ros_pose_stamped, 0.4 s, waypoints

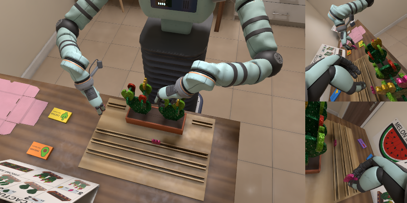R 505 -186 197, -15 -10 -98, 72 67 -18, 5, tips 12 31 104, 18 48 105, 3 49 105. L 470 72 273, -12 -2 -99, -26 96 1, 19, tips 13 -23 104, 17 -55 105, 3 -55 105. Base. Camera 899 179 934, -53 -20 -83, -27 96 -6
right_pose: {position: {x: 0.5045, y: -0.1863, z: 0.1974}, orientation: {x: -0.402, y: -0.911, z: 0.076, w: 0.048}}
right_gripper: {position: 0.0046}
right_thumb: {thumb_x: 0.0125, thumb_y: 0.0314, thumb_z: 0.1041}
right_index: {index_x: 0.0178, index_y: 0.0480, index_z: 0.1049}
right_middle: {middle_x: 0.0035, middle_y: 0.0491, middle_z: 0.1048}
left_pose: {position: {x: 0.4699, y: 0.0723, z: 0.2728}, orientation: {x: 0.133, y: -0.989, z: 0.001, w: 0.060}}
left_gripper: {position: 0.0192}
left_thumb: {thumb_x: 0.0128, thumb_y: -0.0234, thumb_z: 0.1043}
left_index: {index_x: 0.0173, index_y: -0.0552, index_z: 0.1050}
left_middle: {middle_x: 0.0030, middle_y: -0.0551, middle_z: 0.1049}
base: {forward: 0.0000, left: 0.0000, turn_left: 0.000}

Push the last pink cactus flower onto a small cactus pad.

right_pose: {position: {x: 0.4771, y: -0.1629, z: 0.2474}, orientation: {x: -0.224, y: -0.972, z: 0.060, w: 0.029}}
right_gripper: {position: 0.0000}
right_thumb: {thumb_x: 0.0127, thumb_y: 0.0341, thumb_z: 0.1033}
right_index: {index_x: 0.0177, index_y: 0.0457, index_z: 0.1042}
right_middle: {middle_x: 0.0035, middle_y: 0.0488, middle_z: 0.1048}
left_pose: {position: {x: 0.5069, y: 0.0516, z: 0.2228}, orientation: {x: 0.331, y: -0.931, z: -0.004, w: 0.153}}
left_gripper: {position: 0.0213}
left_thumb: {thumb_x: 0.0130, thumb_y: -0.0227, thumb_z: 0.1043}
left_index: {index_x: 0.0173, index_y: -0.0557, index_z: 0.1050}
left_middle: {middle_x: 0.0031, middle_y: -0.0555, middle_z: 0.1049}
base: {forward: 0.0009, left: 0.0003, turn_left: 0.001}
